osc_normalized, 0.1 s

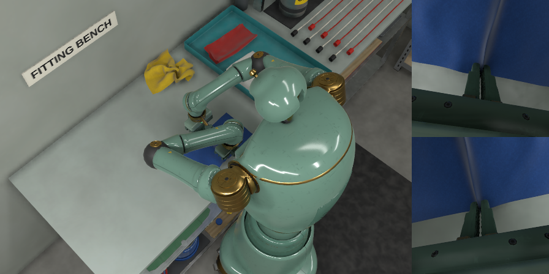R 458 9 786, -16 0 -99, 1 100 0, 5. L 321 11 787, 9 0 -100, -1 -100 0, 5. Base. Camera -160 648 2330, 34 -36 -87, -72 -69 1

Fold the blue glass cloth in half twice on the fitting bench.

[0.016, -0.001, 0.064, 0.000, 0.000, 0.000, 0.89, 0.010, -0.002, 0.063, 0.006, 0.015, 0.013, 0.90, 0.000, 0.000, 0.000]
